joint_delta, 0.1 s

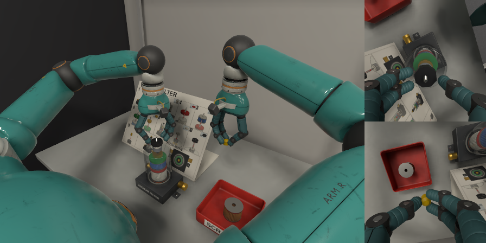R joints 120 63 -67 99 110 -104 -6, 467 -142 241, 0 0 -100, 28 96 0, 5, tips 0 -13 145, 12 9 146, -12 8 147. L joints 117 52 -62 108 -71 102 -131, 413 64 211, -1 0 -100, -81 58 0, 37, tips 0 28 146, 12 -27 146, -12 -24 146. Torso joints 427. Base. Camera 0 -261 563, 76 43 -50, 49 -87 0

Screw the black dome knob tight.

R505486499500502502515495t500505498i500497499m500496498 L547519474475536500483532t500516500i500484500m500482500 B500500500
